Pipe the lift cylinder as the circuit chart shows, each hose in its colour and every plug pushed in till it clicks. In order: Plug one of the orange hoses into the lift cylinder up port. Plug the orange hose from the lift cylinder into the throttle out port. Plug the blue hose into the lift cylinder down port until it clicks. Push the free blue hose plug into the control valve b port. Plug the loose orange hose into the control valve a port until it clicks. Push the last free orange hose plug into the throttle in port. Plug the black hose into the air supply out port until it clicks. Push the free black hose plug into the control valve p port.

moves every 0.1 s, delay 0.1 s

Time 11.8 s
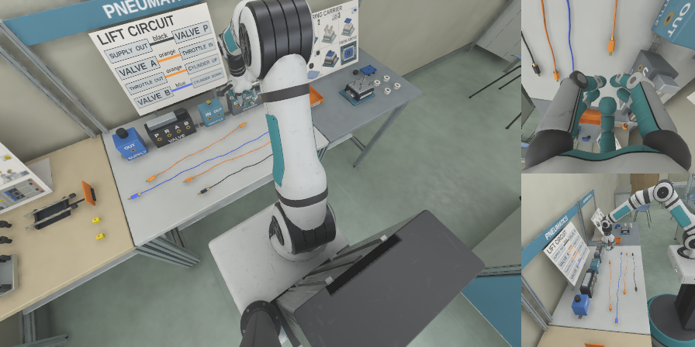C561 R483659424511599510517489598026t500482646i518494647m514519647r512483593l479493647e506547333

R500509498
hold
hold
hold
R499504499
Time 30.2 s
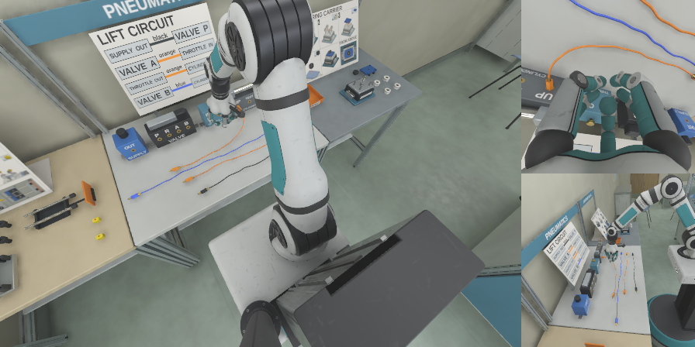C561 R458665401489599509401489498025t500482646i518494647m513518646r512483593l479493647e503541323

R460504466499476501500
R461503467499476500500
R461504467500476500500
R460504467500476501500
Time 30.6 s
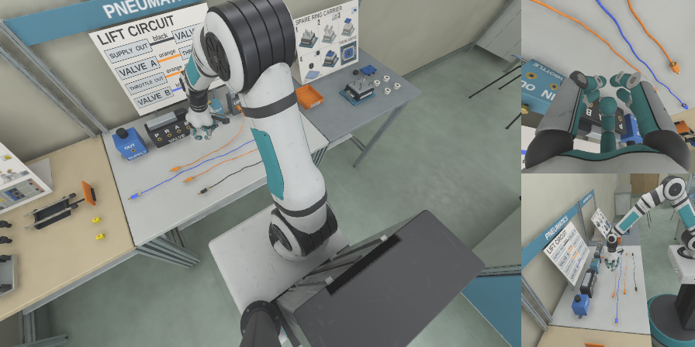C561 R440667386487599504408489462025t500482646i518494647m513518646r512483593l479493647e496541320

R460504466499476501500
R460503467499476501500
R460503468500476501500
R462504468500477500500
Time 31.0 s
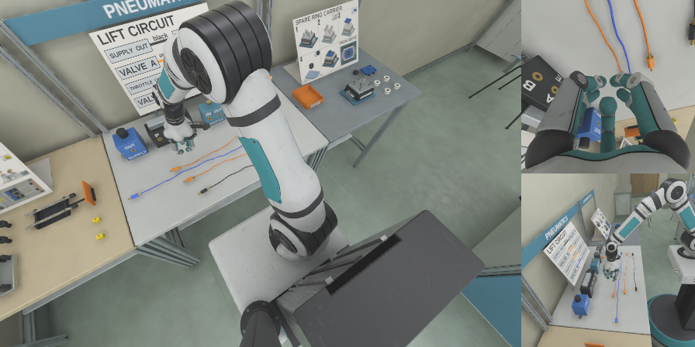C561 R421669371486599498429489431025t500482646i518494647m513518646r512483593l479493647e488543317

R465503471500479500500
R474502478500484501500
R484500486499490501500
R494499493499495501500
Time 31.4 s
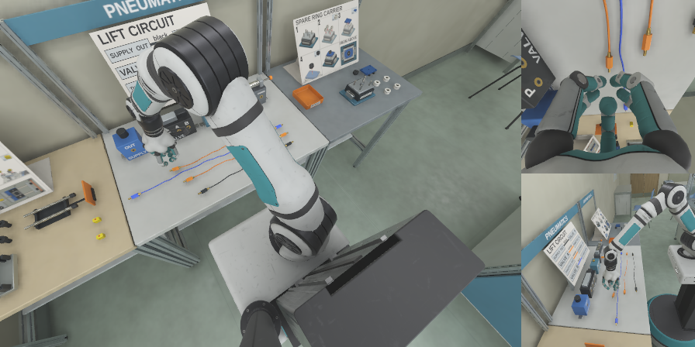C561 R407671359488599495451489414025t500482646i518494647m513518646r512483593l479493647e481546314

hold
hold
R501499500
R501500500
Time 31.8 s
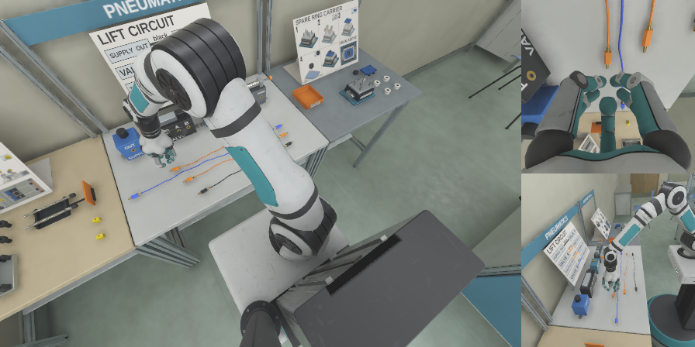C561 R406671358487599494453489412025t500482646i518494647m513518646r512483593l479493647e479547314

R504504501
R507510503500501500500
R510518505500502500500
R512525505500502500500
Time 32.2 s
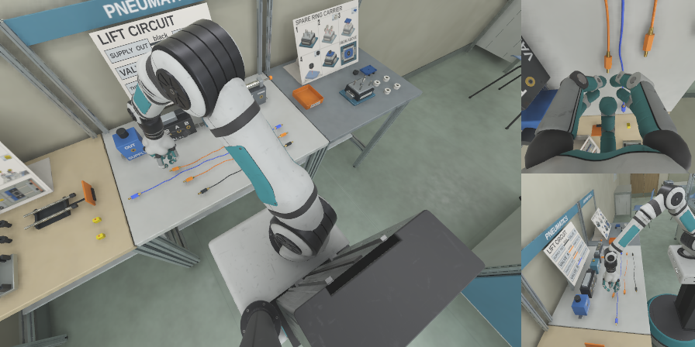C561 R407674359487599494452489413025t500482646i518494647m513518646r512483593l479493647e479548315

R511528504500502500500
R508526503501502500500
R505521501
R502515500
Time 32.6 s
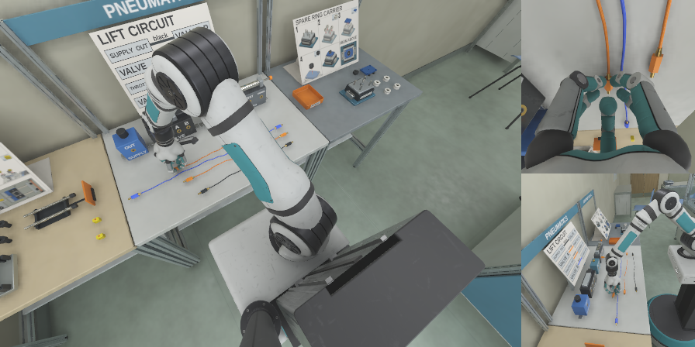C561 R411687361487599495450489414025t500482646i518494647m513518646r512483593l479493647e476552319

R501509500
R501505500
hold
hold
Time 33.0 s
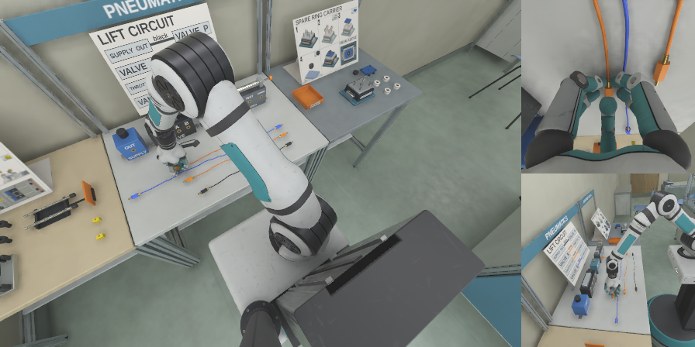C561 R411690361487599495450489414025t500482646i517495646m513518646r512483593l479493647e474554321

Rt500499501i501499501m496494500l507502500
Ri501498501m495493499l509503499
Rm494492498l510503498
Rt500498501i502497502m493491496l511504495
Ri502496502m493491496l512504495
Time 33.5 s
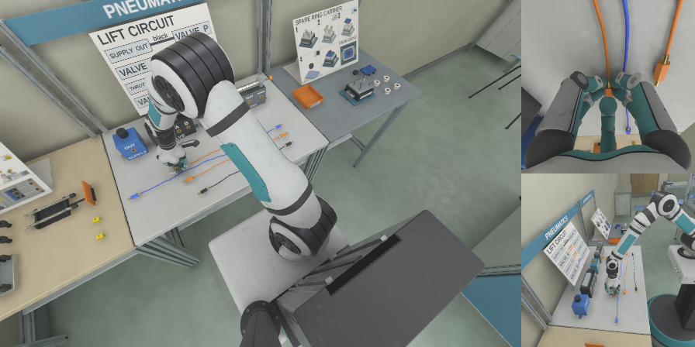C561 R411690362488599495450489414020t500483646i517495646m509512646r512483593l486495646e474554321

Rm493490495l512504494
Ri503496502l512505493
hold
hold
R502498499
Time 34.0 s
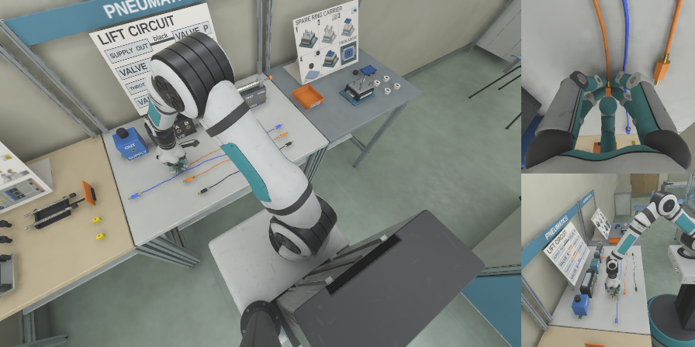C561 R411690361488599495450489414018t500482647i517494647m508509646r512483593l490495645e474554321

R503492500
R505482502500502500500i499502499
R508474504500505500500t500501500l509505494
R514471508500509501500
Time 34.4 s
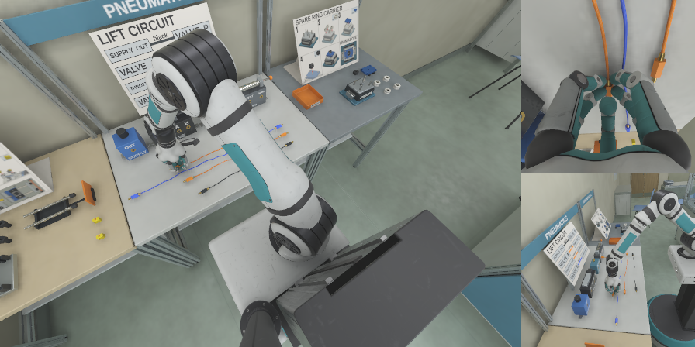C561 R412688361488599495449489414018t500481647i519491648m509508646r512483593l491495645e476552319

R520473514500514501500m492493494
R526477518499518500500
R530481521499521499500
R532486523500523499500
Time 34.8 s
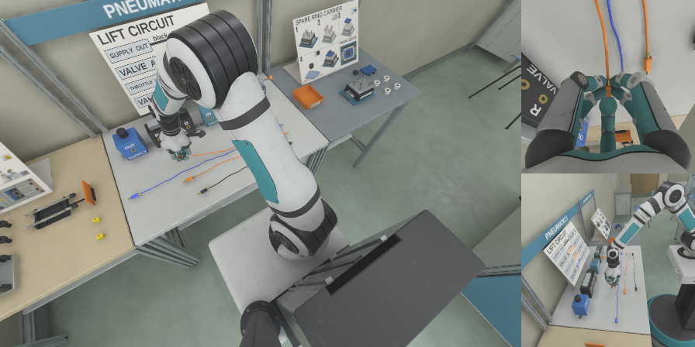C561 R420675368486599497433488427018t500482647i518494647m509508646r512483593l491495645e485545317

R533490523500524500500
R533494523500524500500
R533497524500524500500
R533499523500524500500
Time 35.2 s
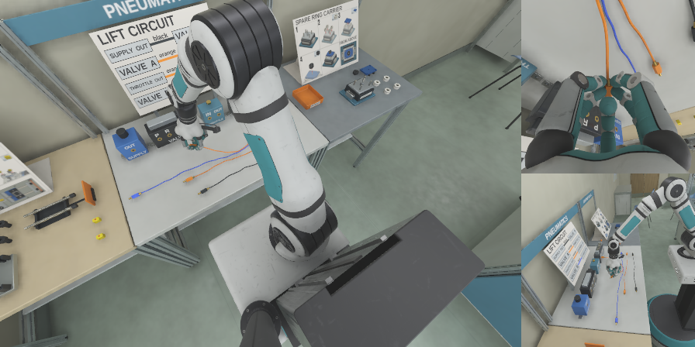C561 R434671378486599502411488456018t500482647i518494647m509508646r512483593l491495645e493542318

R533500523500524499500
R532501523500524499500
R532501524501524500500
R531501524501523500500
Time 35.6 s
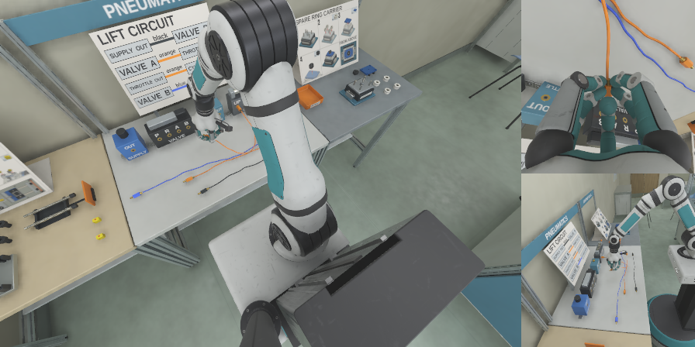C561 R448671389488599506401489492018t500482647i518494647m509508646r512483593l491495645e498541321

R529501525500523500500
R524504527500521500500
R517507529500517499500
R506510528500511499500
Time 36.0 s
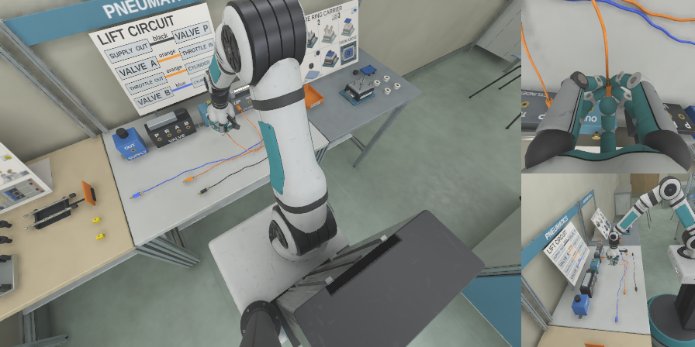C561 R460672400491599510404488527018t500482647i518494647m509508646r512483593l491495645e501543326

R497512526501506500500
R492511523501503500500
R490509520
R491505516
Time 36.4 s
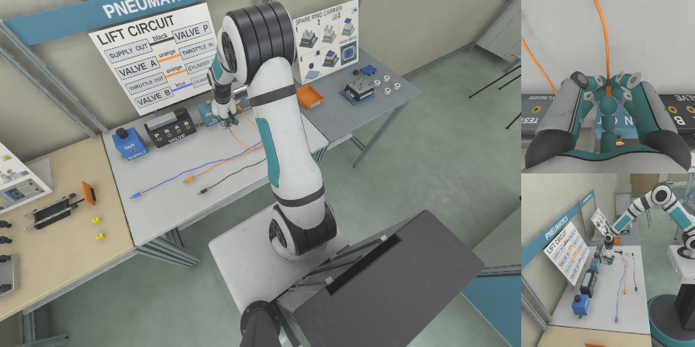C561 R461677411492599511408489538018t500482647i518494647m509508646r512483593l491495645e498550334

R493502512
R495500508
R498500504
R500499501
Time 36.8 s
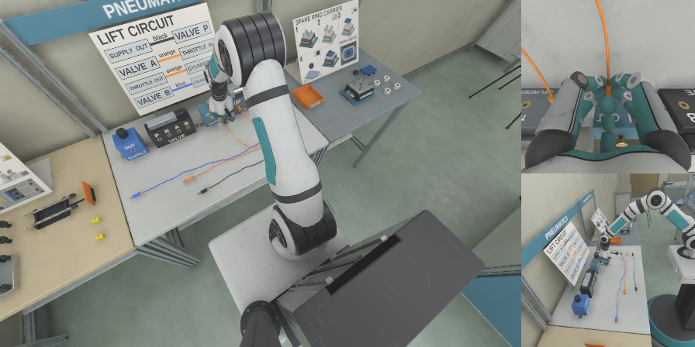C561 R457679418493599511408489538018t500482647i518494647m509508646r512483593l491495645e496555338

hold
hold
Rm489490491l512507492
hold
hold
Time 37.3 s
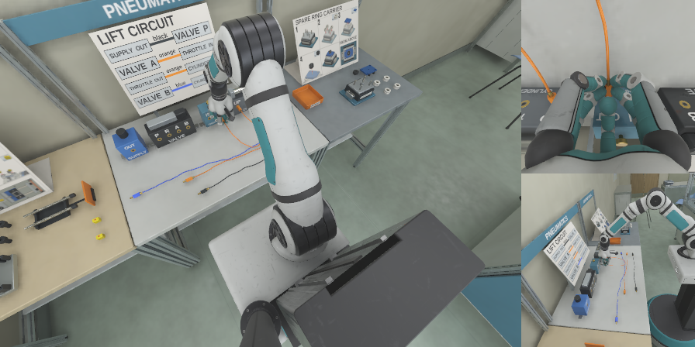C561 R456680419493599512408489538018t500482647i518494647m509508646r512483593l491495645e496555339

hold
Ri499500500
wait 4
R500499501
R500498502
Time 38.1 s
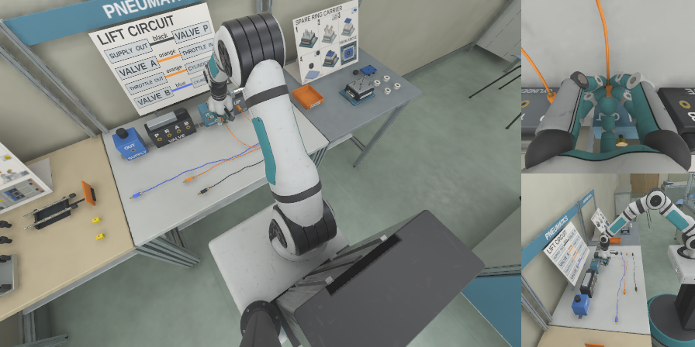C561 R456680419493599512408489538018t500482647i518494647m508508646r512483593l491495645e496555339

R499498504
R498498505
R498499506
R498499505
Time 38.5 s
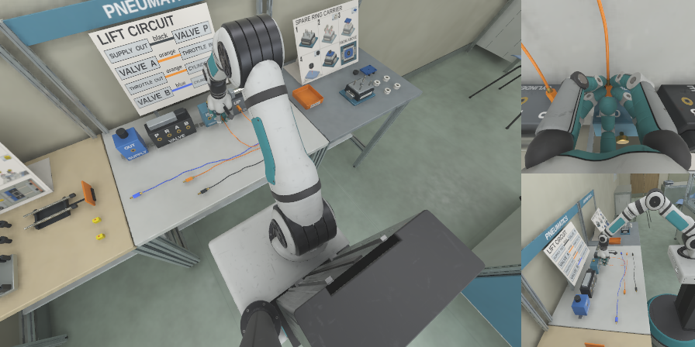C561 R455679421493599511408489538018t500482647i518494647m508508646r512483593l491495645e495556339

R498498504
R499498503
hold
R500499501
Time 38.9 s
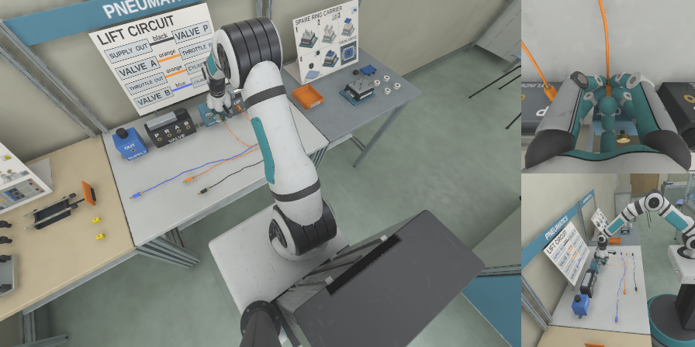C561 R454679422493599511408489538018t500481647i518494647m509507645r512483593l492494645e495557341

hold
hold
R500498502
R499498503
R498498504t500501499
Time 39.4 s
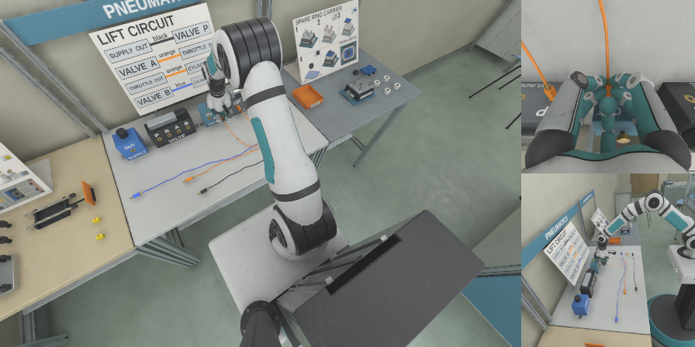C561 R454679423493599511408489538018t500481647i518494647m509507645r512483593l492494645e495557341

R497498505t500502498i499502499
R497497505t500504496i498503498
R498498504t500506495i497505497
Rt500508495i496506496m488493492
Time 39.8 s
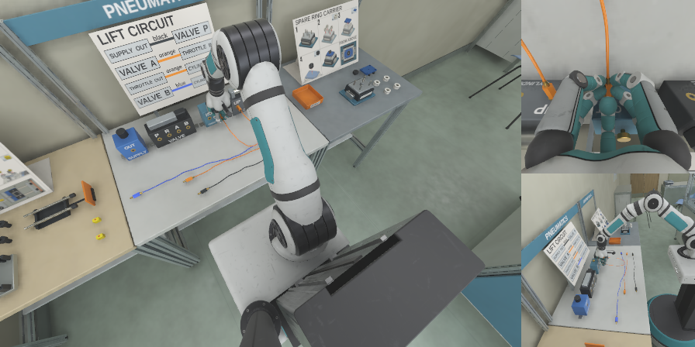C561 R454679424493599511408489538018t500481646i519493647m509506645r512483593l492494645e494558342

Rt500509496i494506496
R500498502
R501498500
R501498499t500498502i498497501
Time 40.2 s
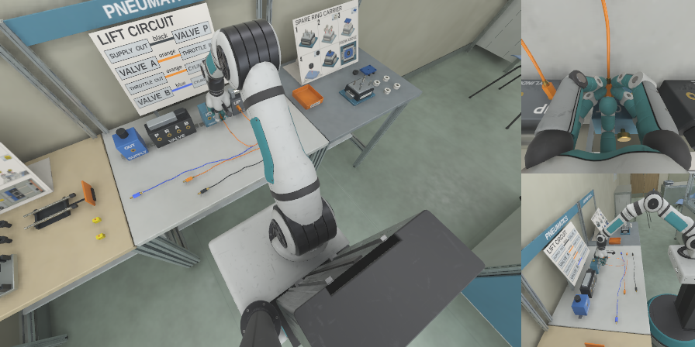C561 R453679424493599511408490538017t500483645i519496646m509506645r512483593l493494645e494559342

R501499499t500497504i498495502
R501499499t500496505i496493502l511507492
Rt500497503i496493501
Rt500500499
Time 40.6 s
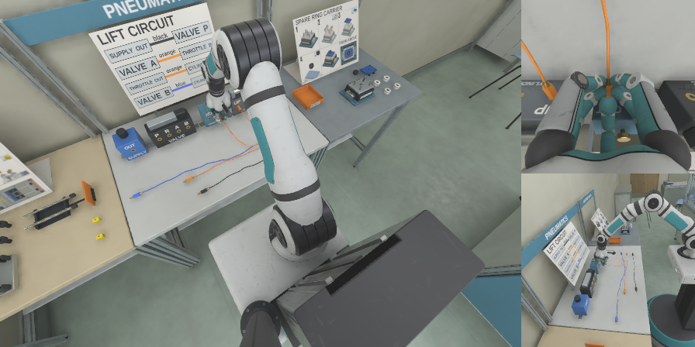C561 R454679423493599511408489538019t500480649i518493648m509507645r512483593l492495645e495558341

Rt500502498i496498497l512507491
Rt500502498i499500498m503505500l495499500
Rt500502498i502502498m504506500l493498500
Rt500504496i503504498
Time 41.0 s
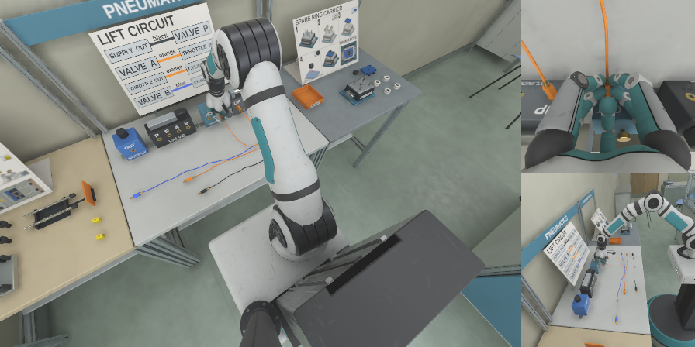C561 R454679423493599511408489538018t500480648i517492647m508507645r512483593l491494645e495558341

Rt500506495i502505498m505506500l493498500
Rt500506494i500504499m503503500
Rt500505496i498500500m501501500l498499500
Rt500502499i495498501
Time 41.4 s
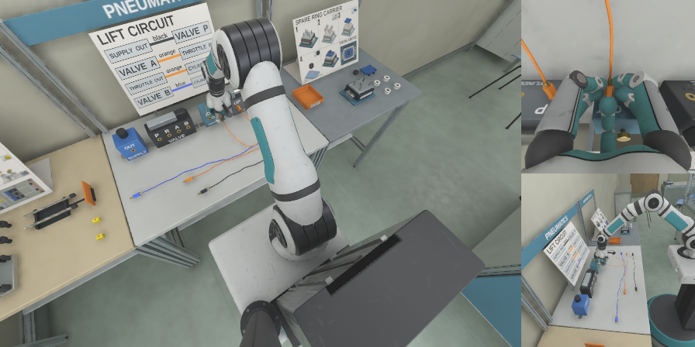C561 R454679423493599512408489538021t500485643i520496646m513514645r512483593l483492645e495558341

Rt500498504i491496500l501500500
Rt500495507i491495500
Rt500495506i490496498
Rt500491506i491498496
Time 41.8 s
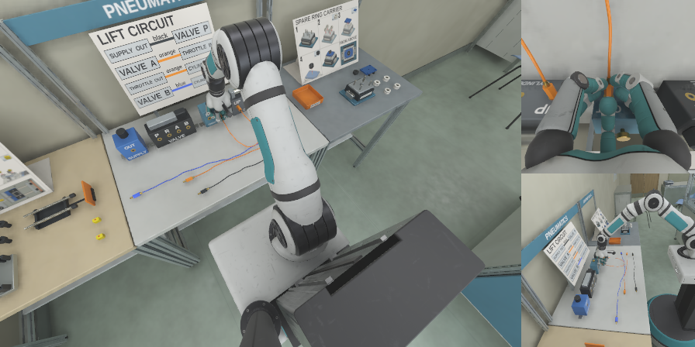C561 R454679423493599512408489538021t500485645i517493648m513514645r512483593l483492645e495558341

Rt500492504i495500496
Rt500496500i501502498
Rt500502497i505504499
Rt500505496i507506499
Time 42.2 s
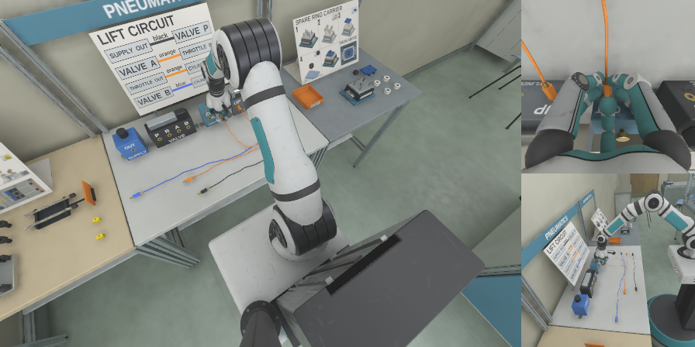C561 R454679423493599511408489538027t500476651i515492647m513513645r512483593l483492645e495558341

R502500499i506507499
R503500496501501500500t500503499i502504500
R504501493t500502499i498499501m499501501l500501501
R505501491i496496501m498501502l499502502
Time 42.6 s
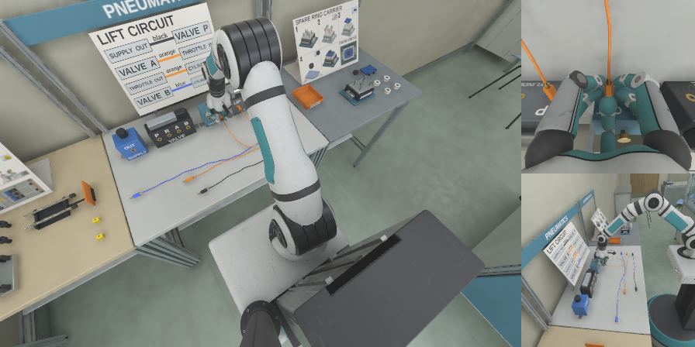C561 R454679422493599512408489538023t500481647i522499646m513513645r512483593l483492645e495557340

R506501492
R505501494
R503501496i499499500m499500500l500501500
hold
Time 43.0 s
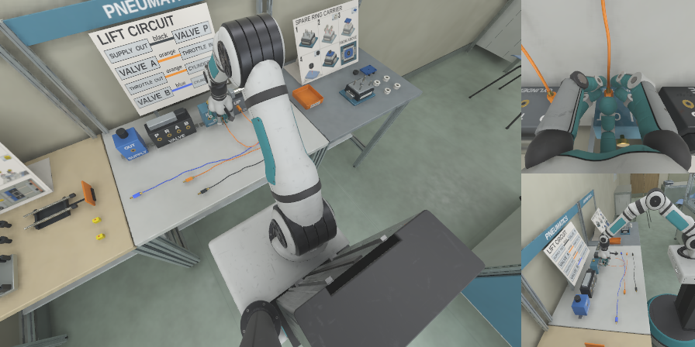C561 R456680419493599512408489538022t500482646i518495647m512515647r512483593l482494647e496555339

R501499499
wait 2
Rm495493499l508503499
hold
Rm494493498l508503498
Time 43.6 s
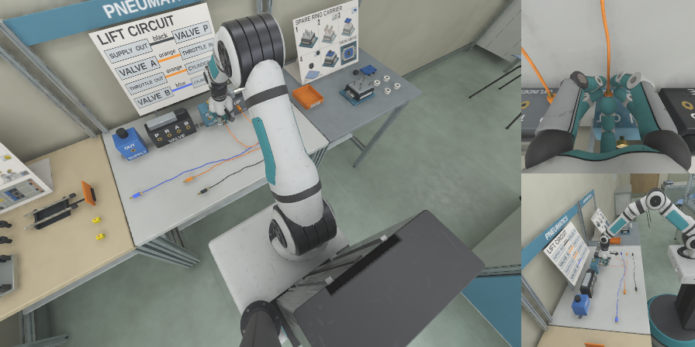C561 R456680419493599512408489538020t500482646i518494647m509512647r512483593l485495646e496555339

Rm493491495l510503496
Rm492491494l511503495
Rm491491493l511504495
Rm490491492l511504494
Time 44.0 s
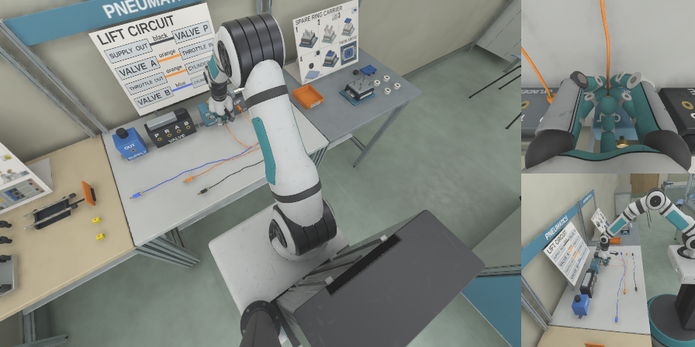C561 R456680419493599512408489538016t500482646i518494647m506507645r512483593l492497645e496555339

Rm489491491l512506492
Rm488491490l514507490
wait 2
R501499500
R500498502
R498498504
R496498507
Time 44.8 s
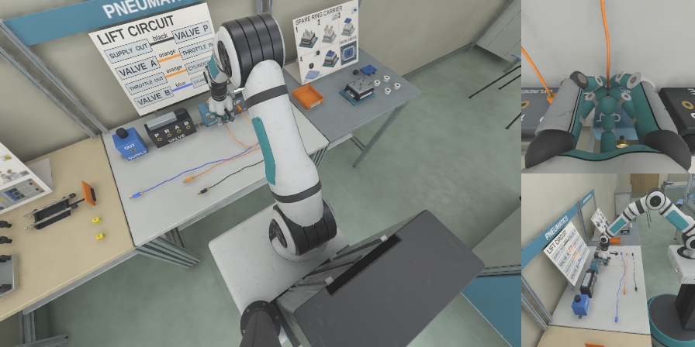C561 R456680419493599512408489538015t500482646i518494647m505506644r512483593l493496645e496555339

R495497509500499500500
R494496510m491496496l506507495
R493496511m486498496l510513492
R492496511l510515490
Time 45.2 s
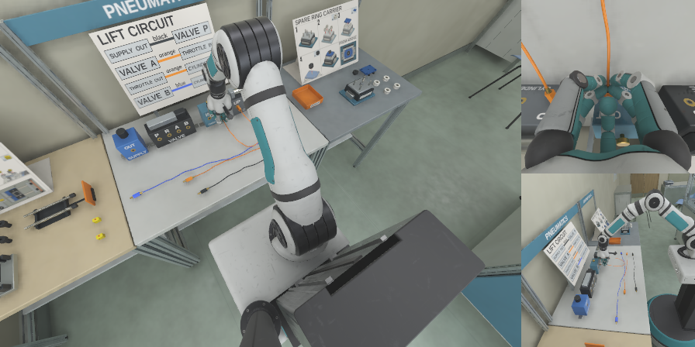C561 R455680422494599511408490538017t500480647i519493647m509501643r512483593l496492644e494557341

R493497511m485498495l511515490
R494498510m484496493
Rm483495490
hold
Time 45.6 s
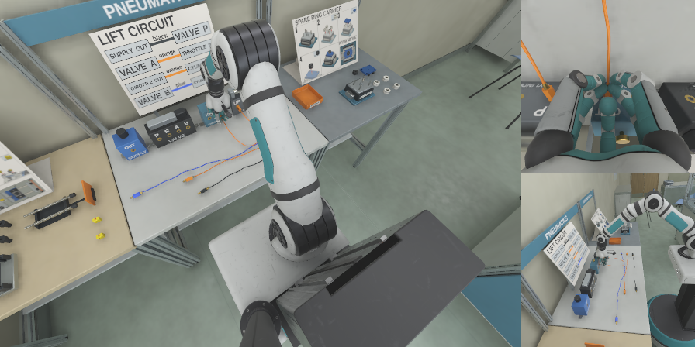C561 R453679423494599510408490538018t500479648i520492648m509499644r513483592l497490644e493559342

R498498505
R500498502
R502498500m489503497l504513496
R503499498m487501495l508514493
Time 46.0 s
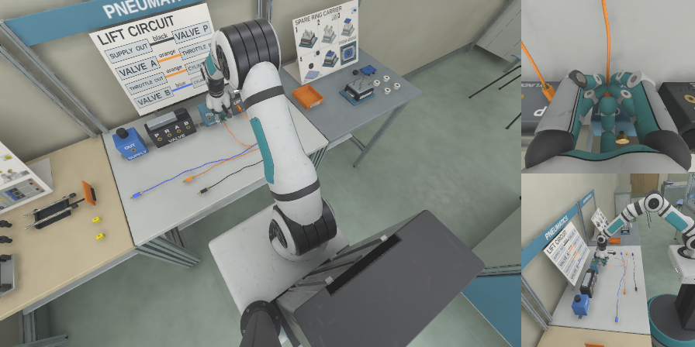C561 R454679423493599511408490538018t500479648i520493648m508499643r512483593l496491644e494558341

R502499498m485497492l511515490
Rm483494490l511515490
Rm483494490l511515490
hold
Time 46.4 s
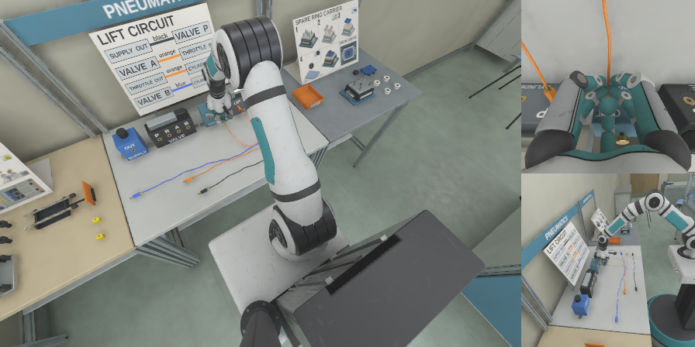C561 R455679421493599512408489538015t500481647i518494647m506504644r512483593l495495644e495557340

Rm496506499l495506499
Rm501509501l492502501
Rl492501501
Rm502507500l492500500
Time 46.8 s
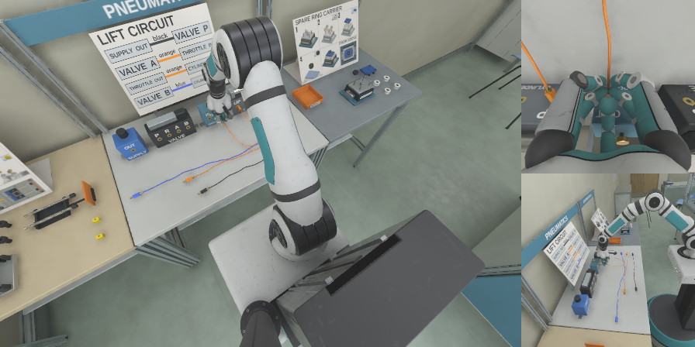C561 R455680421493599511408490538016t500482647i518494647m507506644r512483593l492496644e495557340

Rm503507500l492499500
Rm505506500l493497500
Rm507506501l492495501
Rm505505502l494497502
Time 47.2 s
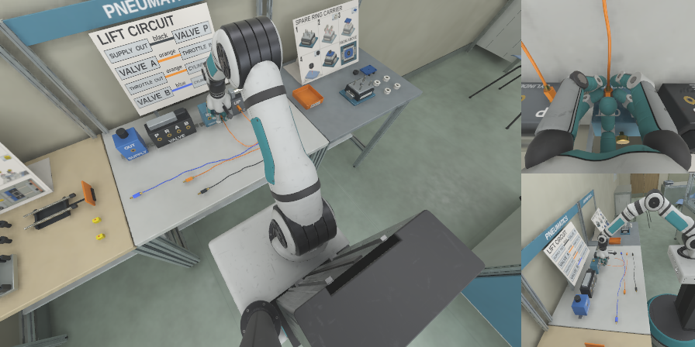C561 R455680422493599512408489538021t500482647i518494647m510513644r512483593l484495644e495557340

Rm502503502l497499502
Rm499501502
Rl500501501
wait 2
R502494499
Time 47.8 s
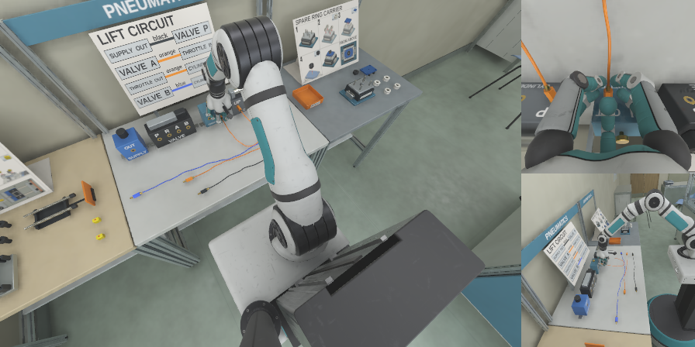C561 R455679422493599512408489538025t500482646i518494647m513518647r512483593l479492647e495557340

R503489497
R507482493
R513476490
R524474486500503501500
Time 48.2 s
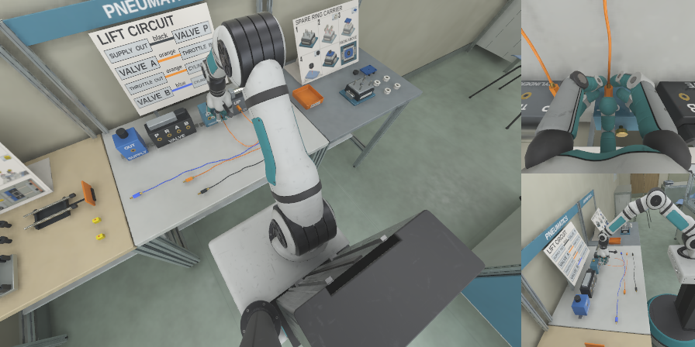C561 R456675420493599512408489538025t500482646i518494647m513518647r512483593l479493647e496554337

R534476483500508501500
R540483485499514500500
R543491490499520499500
R542498497499524500500
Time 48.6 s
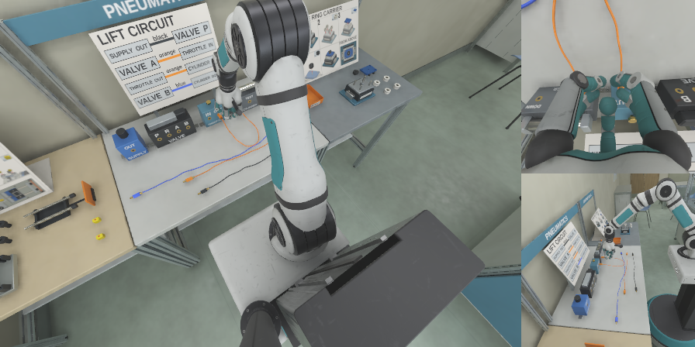C561 R469665414493599513413488549025t500482646i518494647m513518647r512483593l479493647e504544329

R539501501500527500500
R536503504500528499500
R534503505500528499500
R534505505500528500500
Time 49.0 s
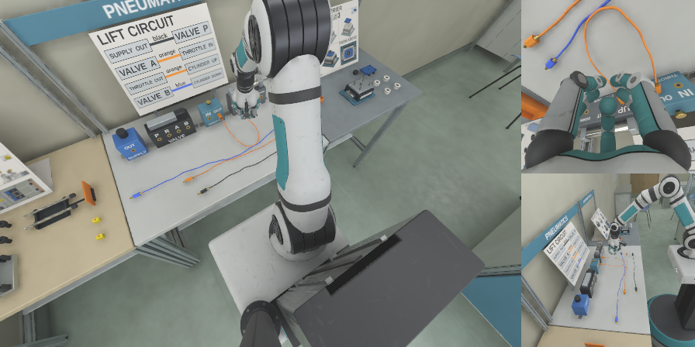C561 R487666414499599514439488579025t500482646i518494647m513518647r512483593l479493647e510542327

R535505505500528500500
R535504505500528500500
R534504506500528500500
R534504506500528499500
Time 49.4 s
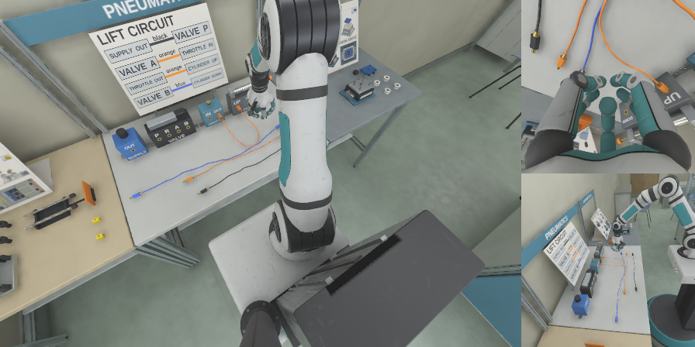C561 R502668417505599513479488597025t500482646i518494647m513518647r512483593l479493647e514543330

R534504506500528499500
R533504505500527500500
R530504505500524500500
R523502504500518500500
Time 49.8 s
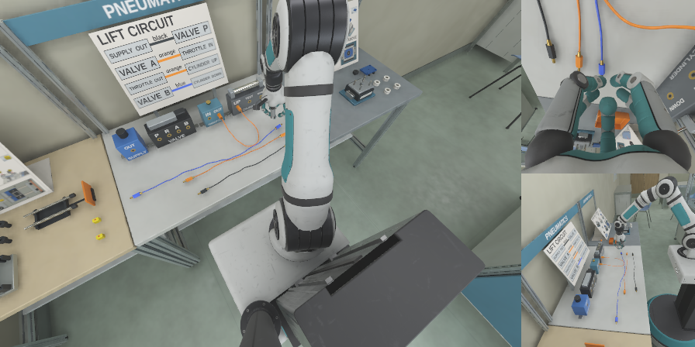C561 R515670419509599510516489598025t500482646i518494647m513518647r512483593l479493647e518545333

R515501502500512500500
R507500500500506499500
R502500500
hold
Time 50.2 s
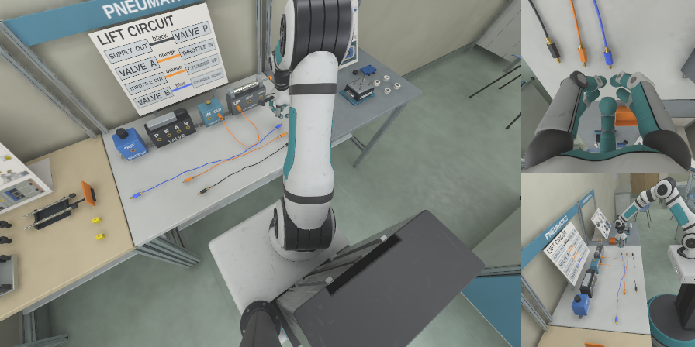C561 R524671421512599507540489591025t500482646i518494647m513518647r512483593l479493647e521547336

R500499499
hold
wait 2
R499499499
hold
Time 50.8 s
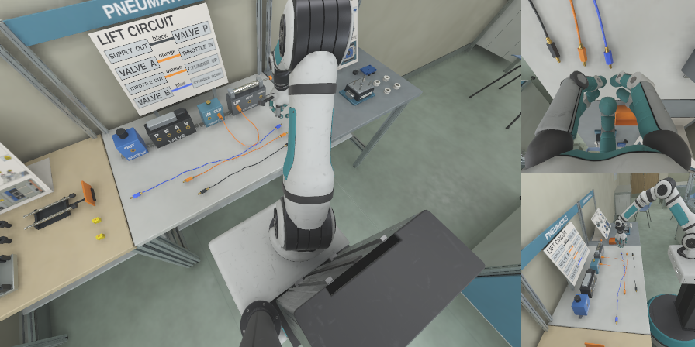C561 R524671421512599507540489591025t500482646i518494647m513518647r512483593l479493647e521547336

hold
hold
R498504497500497500500
R495510495500493500500
R492518493500490500500
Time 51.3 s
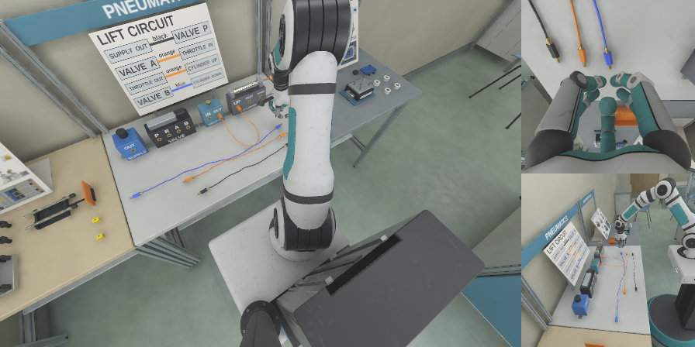C561 R524672420512599507538489592025t500482646i518494647m513518647r512483593l479493647e520547336

R490525493501488500500
R492527494501489500500
R495525495500493501500
R497521497500496501500
